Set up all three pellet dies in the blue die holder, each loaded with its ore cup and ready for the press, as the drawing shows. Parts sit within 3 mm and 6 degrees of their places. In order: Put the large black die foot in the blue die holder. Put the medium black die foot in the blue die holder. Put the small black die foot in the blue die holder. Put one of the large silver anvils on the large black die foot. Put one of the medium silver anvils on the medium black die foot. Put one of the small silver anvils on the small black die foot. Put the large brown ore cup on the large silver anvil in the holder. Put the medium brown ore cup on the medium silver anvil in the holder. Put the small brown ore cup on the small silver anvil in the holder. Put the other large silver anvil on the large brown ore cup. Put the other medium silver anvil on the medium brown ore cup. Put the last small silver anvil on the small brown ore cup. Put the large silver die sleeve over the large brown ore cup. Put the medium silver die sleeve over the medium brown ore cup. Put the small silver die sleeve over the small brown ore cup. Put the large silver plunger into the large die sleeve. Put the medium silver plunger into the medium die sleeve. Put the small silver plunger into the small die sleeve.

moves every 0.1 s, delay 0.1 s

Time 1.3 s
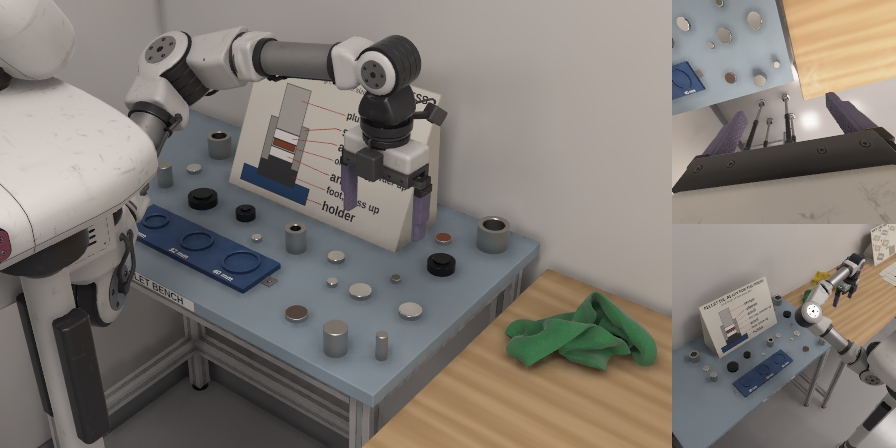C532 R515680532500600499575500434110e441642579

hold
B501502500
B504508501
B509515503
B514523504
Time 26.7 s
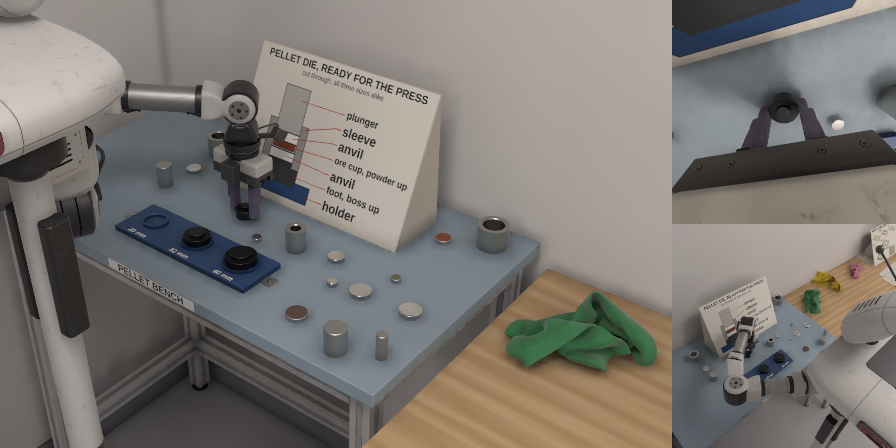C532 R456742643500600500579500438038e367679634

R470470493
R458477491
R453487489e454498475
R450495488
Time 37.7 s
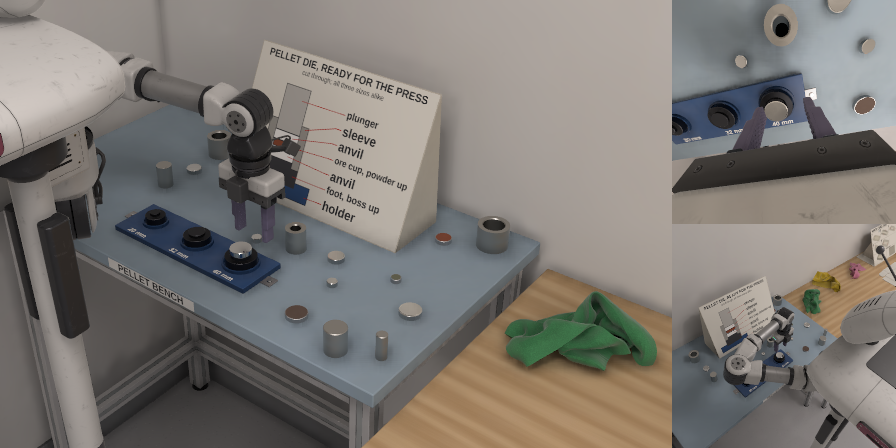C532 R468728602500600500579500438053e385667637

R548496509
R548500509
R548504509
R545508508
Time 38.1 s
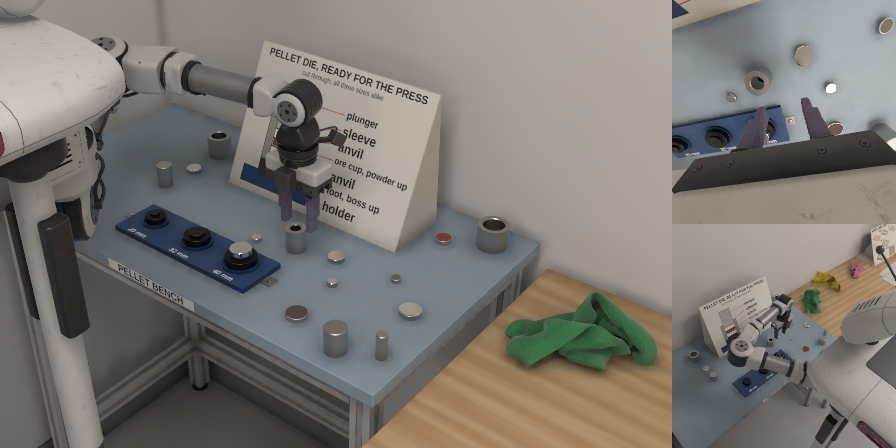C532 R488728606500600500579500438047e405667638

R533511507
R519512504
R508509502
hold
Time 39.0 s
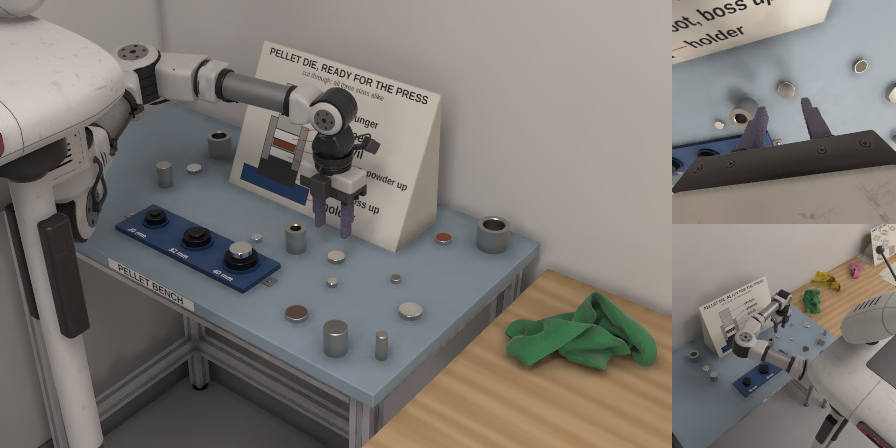C532 R499737607500600500579500438047e414671637

R504536499
R502523499
R500514499
R500509500500500500477
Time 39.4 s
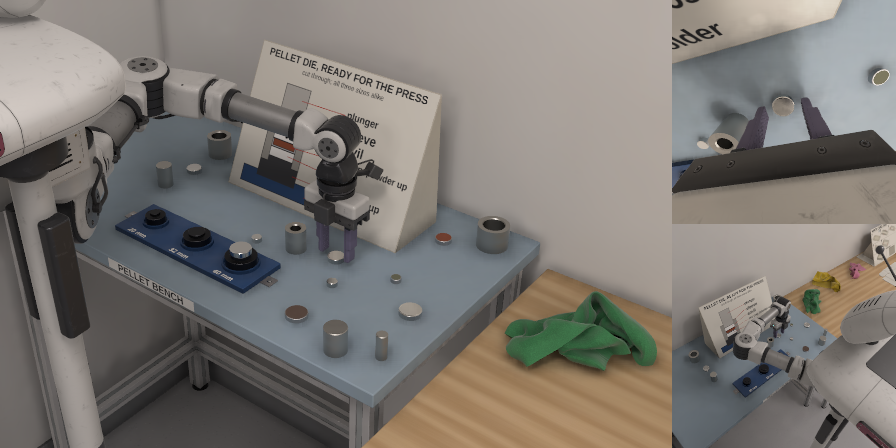C532 R500746607500600500579500438047e416677638

R500505500
R500503500
hold
hold
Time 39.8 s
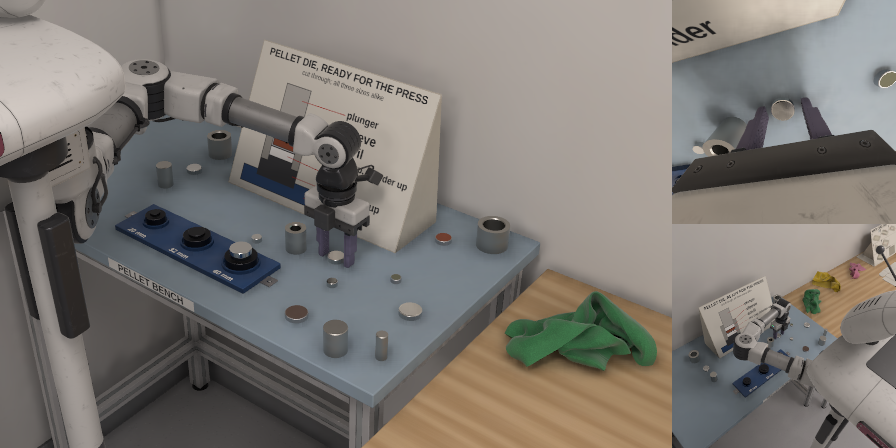C532 R500747607500600500579500438030e416678638

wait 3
R500500500500500500493
hold
hold
R499490500
R497478500
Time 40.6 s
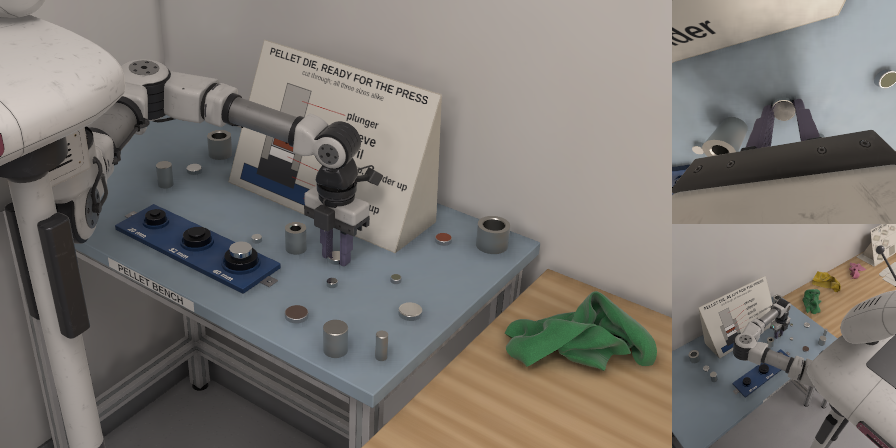C532 R499745607500600500579500438030e416677638

R488467502
R477462504
R464468506
R455478507e453492502
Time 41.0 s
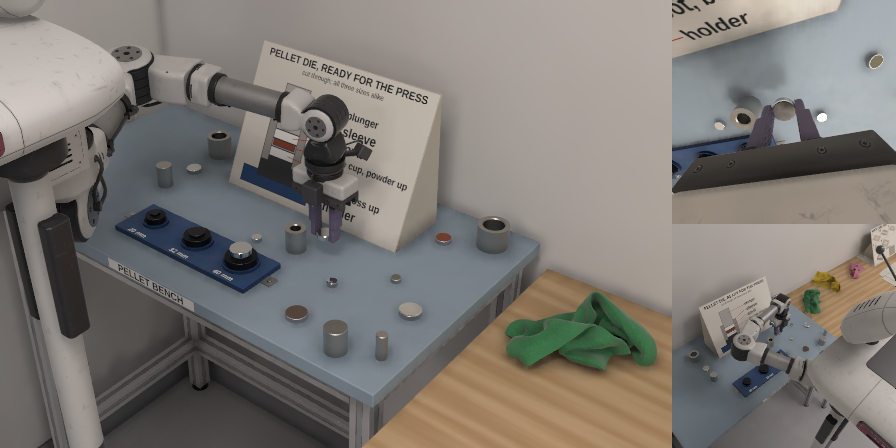C532 R488731609500600500579500438030e406669638

R449488508
R448494508
R447498508
R446500508
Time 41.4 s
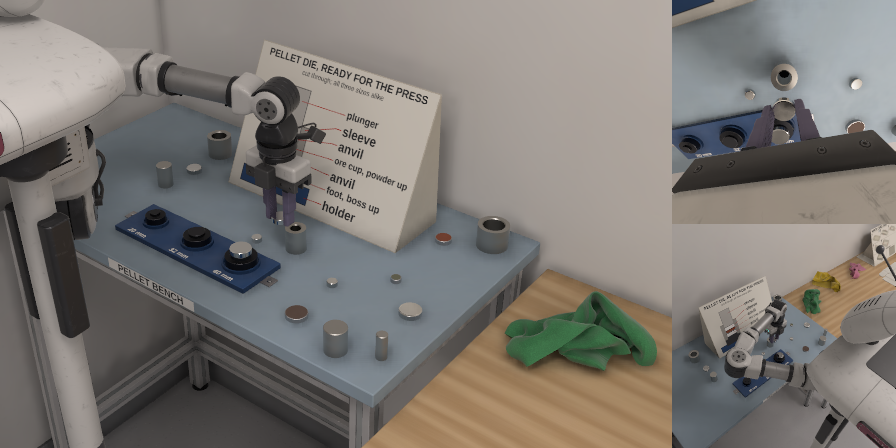C532 R466729612501600500579500438030e382668637

R446501508
R447502508
R448506508
R451510507
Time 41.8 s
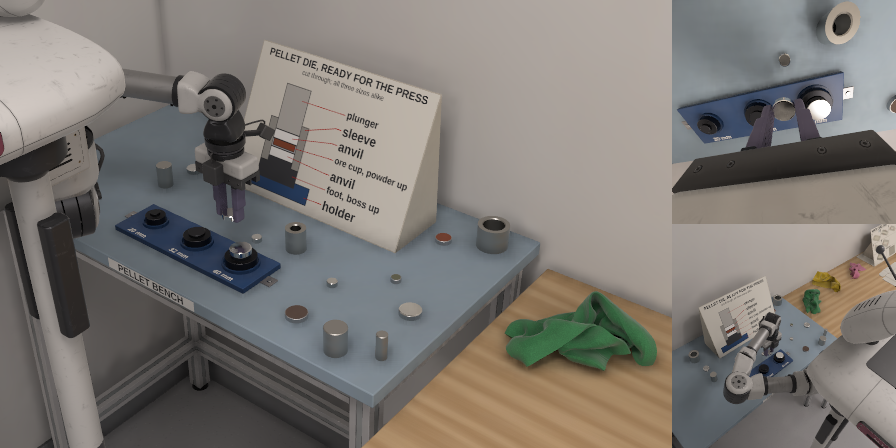C532 R444731616501600500579500438030e358670629

R463514505
R478516503
R491511502
R497504501
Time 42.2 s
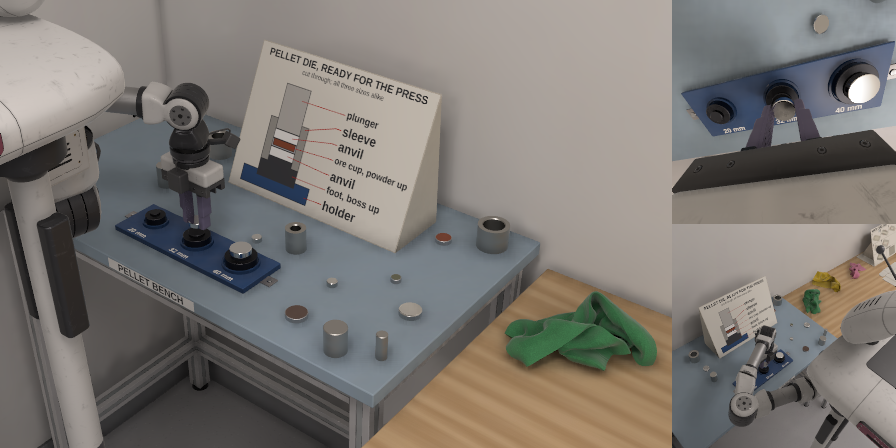C532 R436736617500600500578500438030e346674623

hold
hold
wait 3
R500502500
R500505500
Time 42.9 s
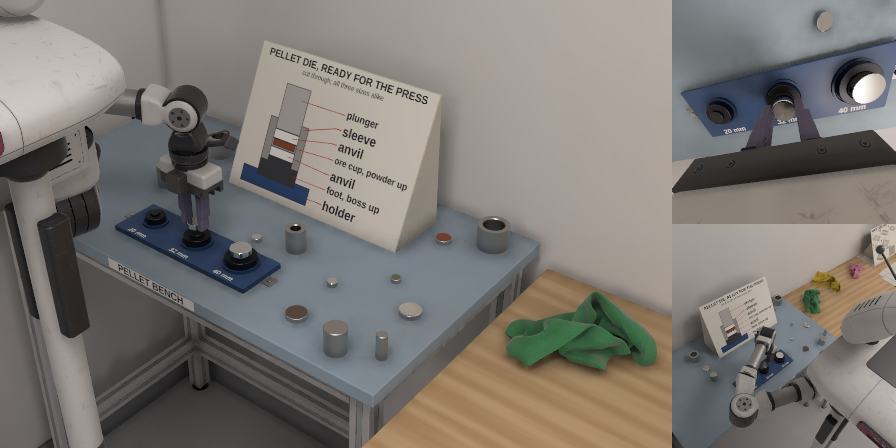C532 R436736617500600500579500438030e346674623

R500506500
R500506500
R500505500
R500504500500500500515
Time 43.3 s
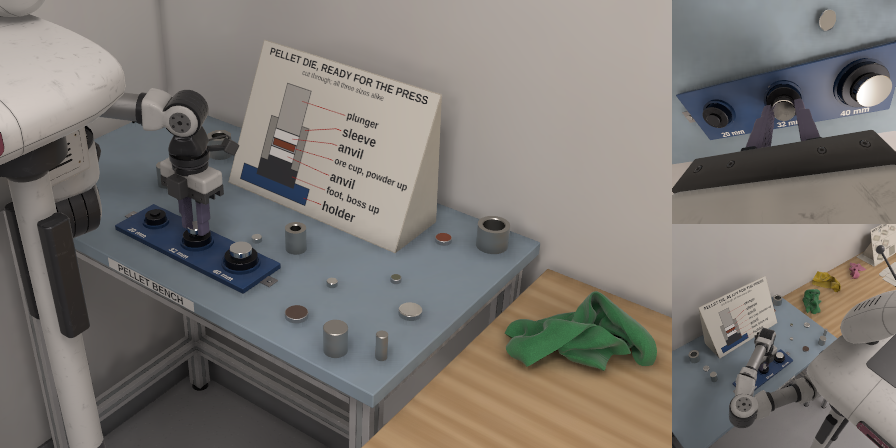C532 R436738617500600500579500438030e346675623

hold
hold
hold
hold
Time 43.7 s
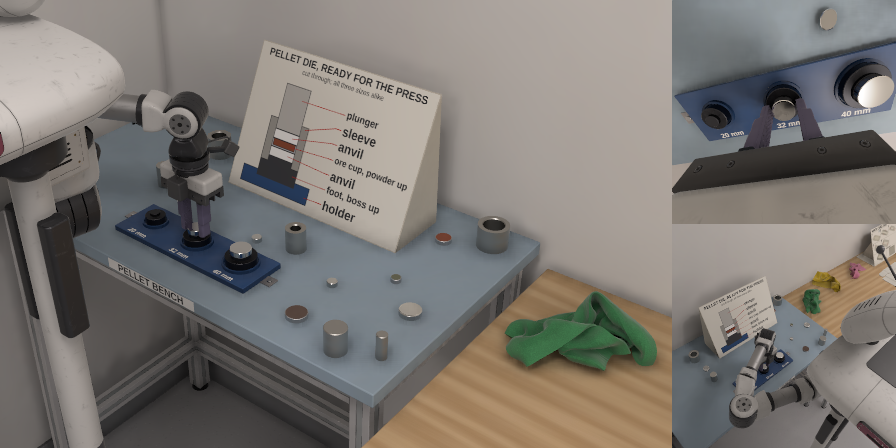C532 R436739617500600500579500438045e346675623

hold
hold
hold
R502490500
R507480501500500500492
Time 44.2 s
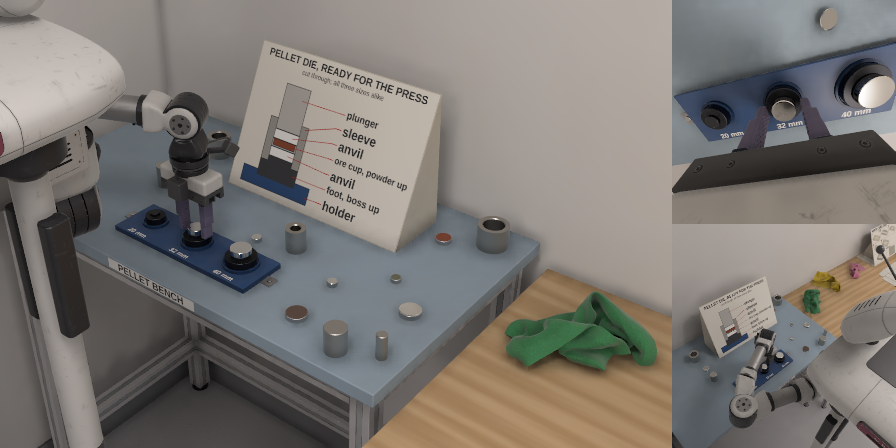C532 R437736617500600500579500438045e346674623

R524477505
R540481508
R551489511
R552498511
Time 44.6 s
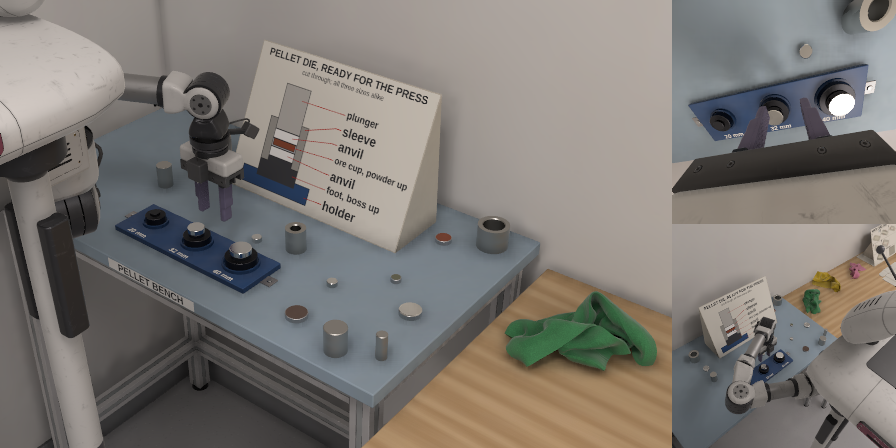C532 R453730621500600500579500438037e361670631

R541505508
R527508506
R513506503
hold
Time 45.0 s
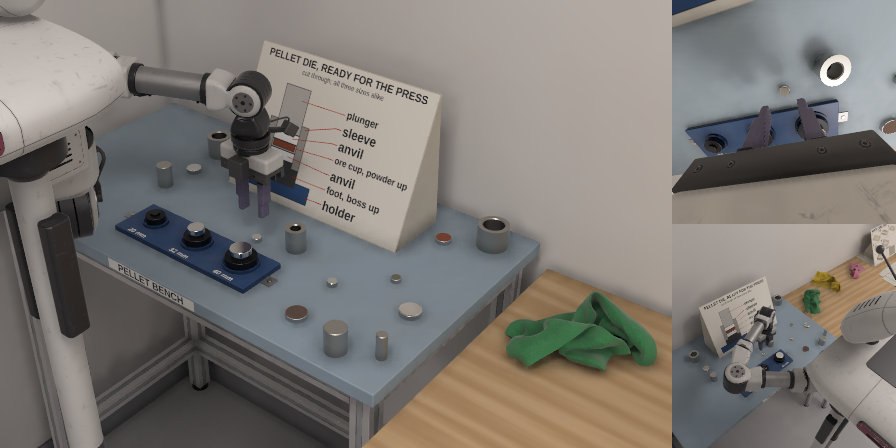C532 R463732623500600500579500438037e374671636

R500500500500500500497
R500500500500500500497
hold
R500500500500500500497
hold
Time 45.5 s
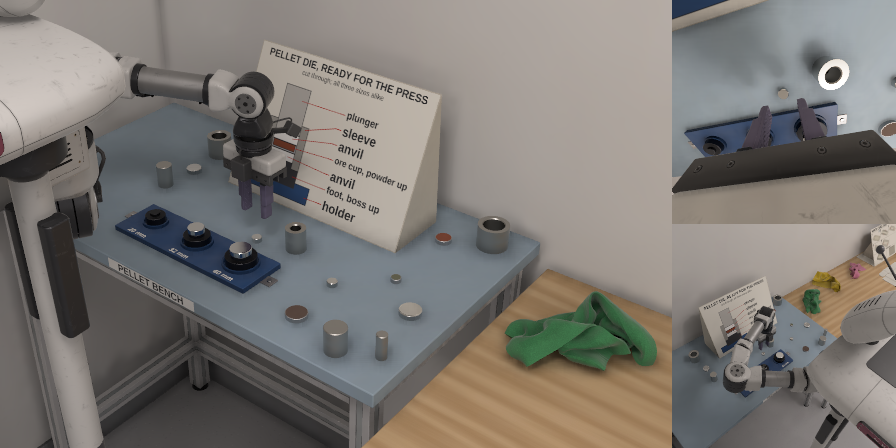C532 R463732623500600500579500438034e375671636

hold
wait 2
R499519500
R497536499
R498536499
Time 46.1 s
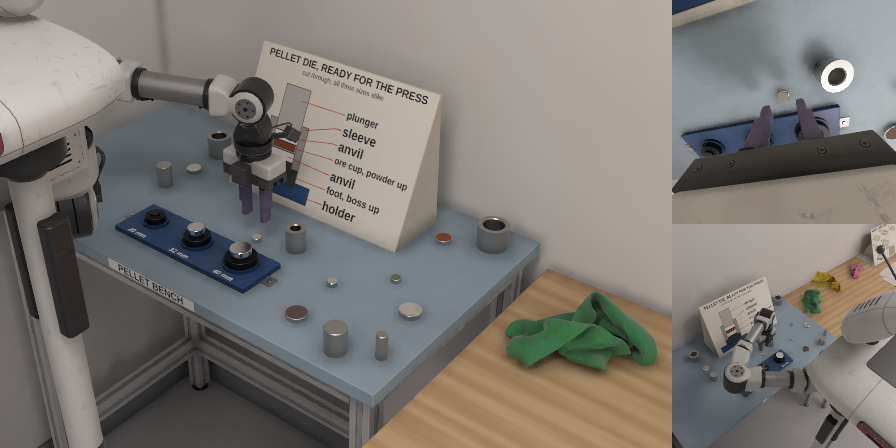C532 R463739622500600500579500438034e374674636

R499523500
R500514500
R500509500500500500479
R500505500
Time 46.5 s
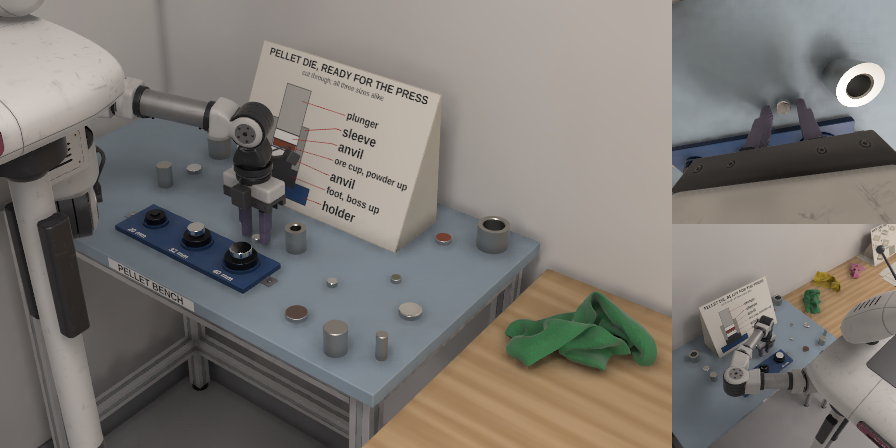C532 R463747622500600500579500438034e375678636

R500503500
Re500503500
hold
hold
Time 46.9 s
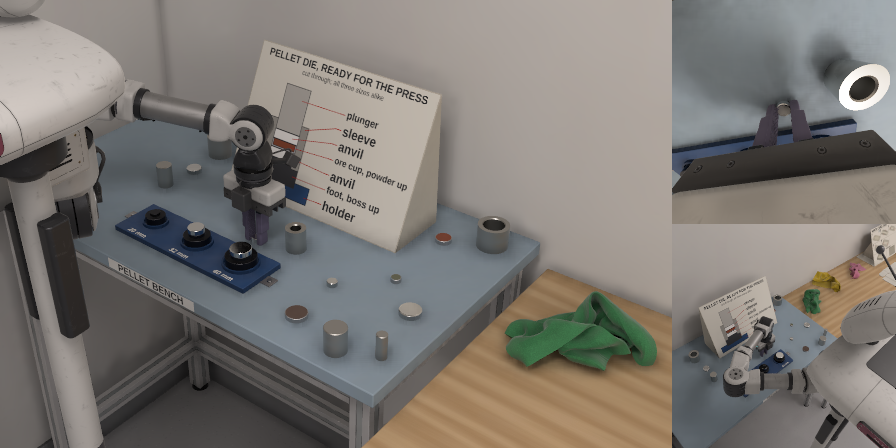C532 R463747622500600500579500438018e375679636

R500500500500500500493
R500500500500500500504
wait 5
R499490500500500500492
R495479501
R482471504
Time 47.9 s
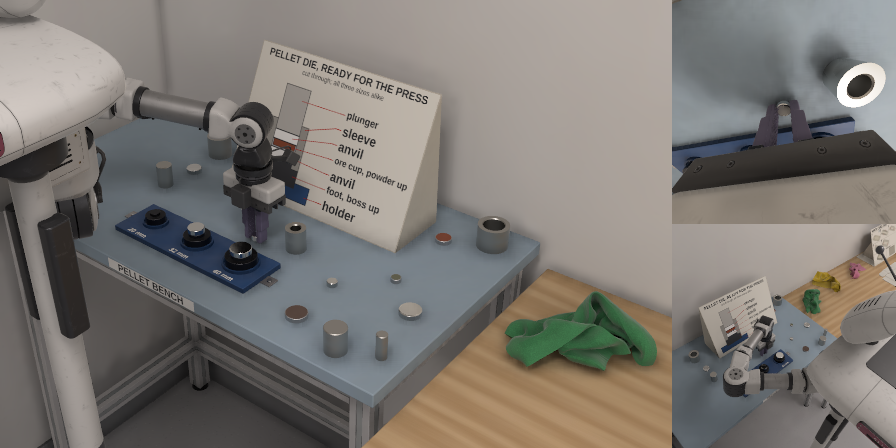C532 R462743623500600500579500438018e373676636

R467471508
R454478511
R448488512e446498474
R446496512e446504470
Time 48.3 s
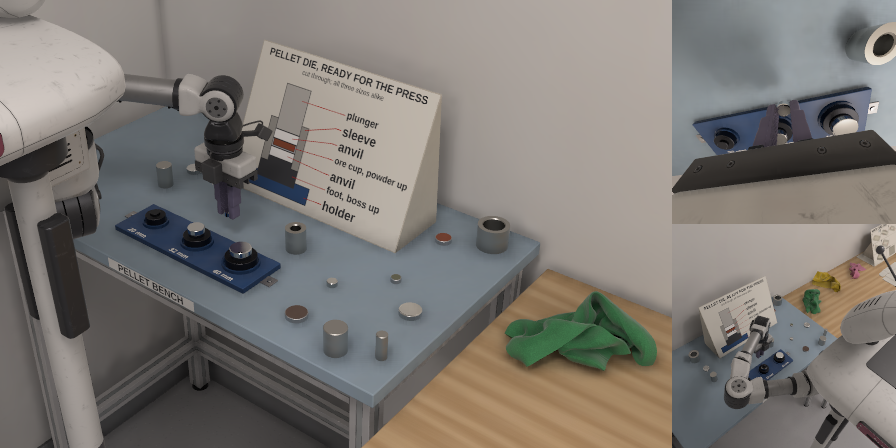C532 R445734627500600500579500438018e355672628

R446499513
R446500513
R448502512
R458504509
